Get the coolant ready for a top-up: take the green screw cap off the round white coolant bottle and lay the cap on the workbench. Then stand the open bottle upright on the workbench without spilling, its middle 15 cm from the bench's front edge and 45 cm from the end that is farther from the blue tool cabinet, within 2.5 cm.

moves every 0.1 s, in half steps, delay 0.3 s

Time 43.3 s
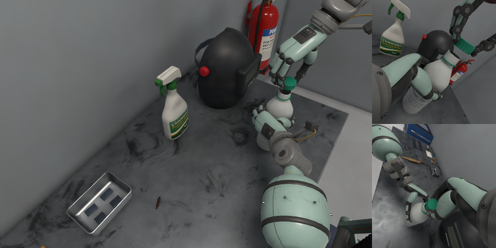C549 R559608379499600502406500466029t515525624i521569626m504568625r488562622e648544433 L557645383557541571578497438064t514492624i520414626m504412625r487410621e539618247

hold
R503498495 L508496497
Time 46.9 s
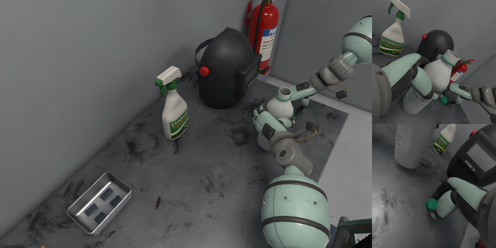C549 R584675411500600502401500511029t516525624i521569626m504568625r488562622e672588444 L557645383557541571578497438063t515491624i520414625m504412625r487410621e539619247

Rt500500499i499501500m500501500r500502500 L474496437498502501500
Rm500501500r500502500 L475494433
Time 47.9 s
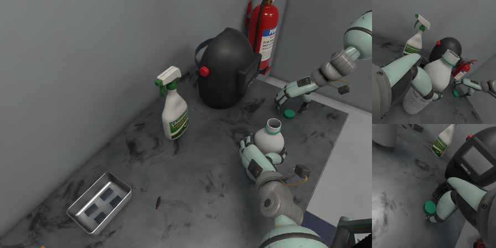C549 R584669411500600502401500511056t515512624i521584625m504582625r488578622e673585444 L543645354558542570578497437063t515491624i520414625m504412625r487410621e543601221

R541434524i500499500 L505520491
R535450526 L508516497
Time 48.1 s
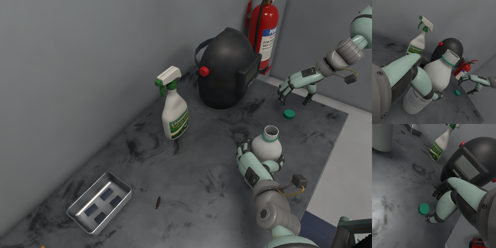C549 R586659412500600502401500511057t515511624i521583625m504582625r488582622e677579445 L541646349558542570578497437063t515491624i520414625m504412625r487410621e544598218

R522472516
L506500498
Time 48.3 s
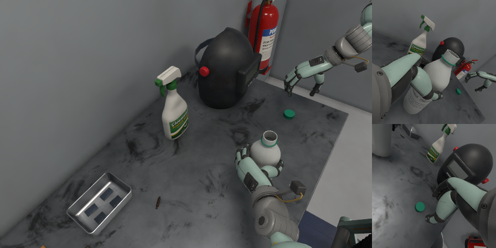C549 R590650415500600502401500511057t515511624i521582625m504583625r488583622e684575445 L540648348558542570578497437063t515491624i520414625m504412625r487410621e545598217

R503500498
hold
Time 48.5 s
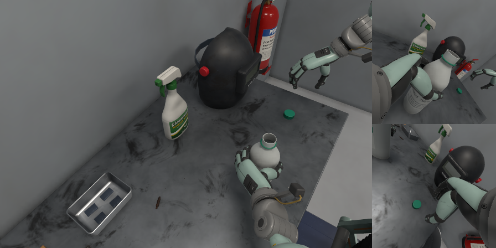C549 R593646418500600502401500511057t515511624i521582625m504583625r488583622e690572445 L541650348558542570578497437063t515491624i520414625m504412625r487410621e545599217

hold
hold
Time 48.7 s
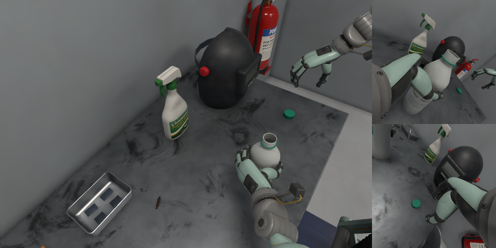C549 R594646418500600502401500511057t515511624i521582625m504583625r488583622e692571444 L541650348558542570578497437063t515491624i520414625m504412625r487410621e545599217

R504500499
R503500500
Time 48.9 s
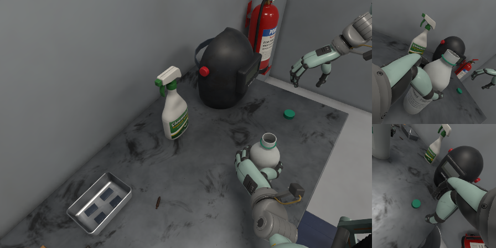C549 R594646418500600502401500511057t515511624i521582625m504583625r488583622e691571444 L540650348558542570578497437063t515491624i520414625m504412625r487410621e545599217

hold
hold
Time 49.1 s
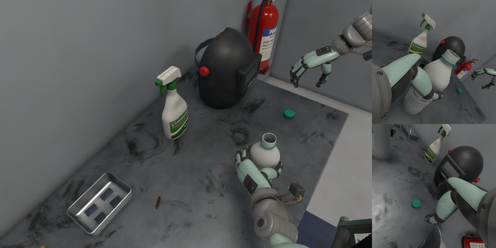C549 R594646418500600502401500511057t515511624i521582625m504583625r488583622e691571444 L541650348558542570578497437063t515491624i520414625m504412625r487410621e545599217

hold
L506502498t501482499i501509500m500505500r500504500
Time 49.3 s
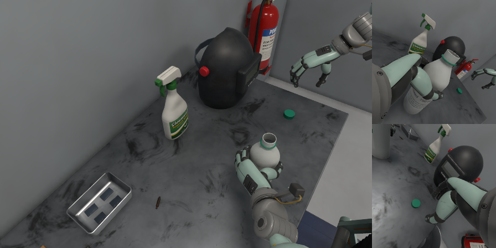C549 R594646418500600502401500511057t515511624i521582625m504583625r488583622e691572444 L541650348558542570578497437063t515491624i520414625m504412625r487410621e545599217

L505502496t500499500i500501500m500501500r500501500
Lt500501500i500499500m500499500r500499500
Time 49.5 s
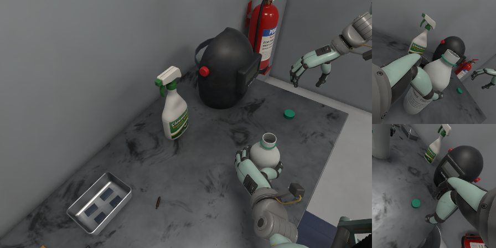C549 R594646418500600502401500511057t515511624i521582625m504583625r488583622e691572444 L541650348558542570578497437063t515491624i520414625m504412625r487410621e545599217

L502500496
Lt500499500i500499500m500499500r500498500
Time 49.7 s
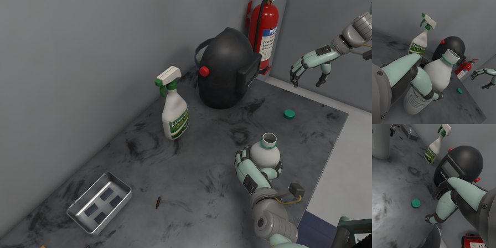C549 R594646418500600502401500511057t515511624i521582625m504583625r488583622e691572444 L541650348558542570578497437064t516492624i521414625m504411625r487410621e545599217

L503502495t499500500i500499500m500499500
L502502493t500504500i500495500m500495500r500495500
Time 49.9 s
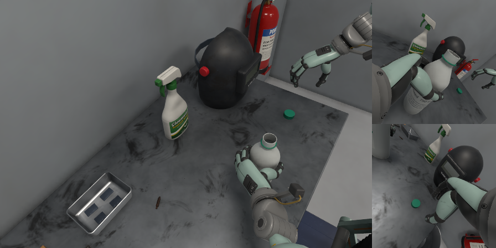C549 R594646418500600502401500511057t515511624i521582625m504583625r488583622e691572444 L540650348558542570578497437067t516494624i521412625m504411625r487409621e545599217

L498500491t500509500i500492500m500492500r500493500
L486496478t499512500i500491500m500490500r500492500
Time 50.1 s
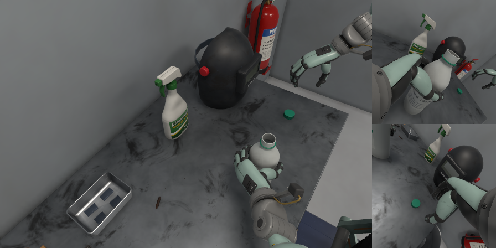C549 R594646418500600502401500511057t515511624i521582625m504583625r488583622e691572444 L540650348558542570578497437068t516494624i521412625m504410625r487408621e545599217

L473492463t499510500i500491500m500490500r500493500
L460488445t500506500i500495501m500492500r500494500
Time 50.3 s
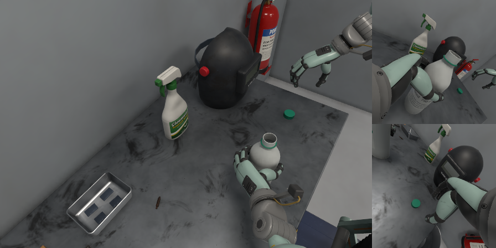C549 R594646418500600502401500511057t515511624i521582625m504583625r488583622e691572444 L540650347558542570578497437074t515497624i521409625m504407625r487405621e545599217

L455484436i500496500r500495500
L455480433i500499500m500499500
